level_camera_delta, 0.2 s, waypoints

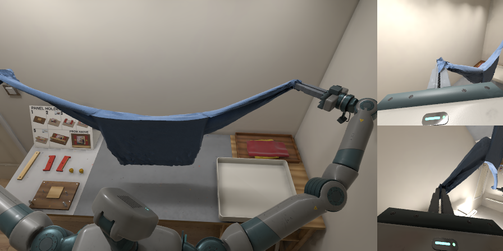R 477 600 854, -64 14 76, -77 0 -64, 6. L -788 602 902, 64 14 76, 76 0 -64, 3. Base. Camera 1349, 1 70 71, 100 -2 0

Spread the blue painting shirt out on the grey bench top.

R500531500500500500499 L500530500500500500499 B500500500
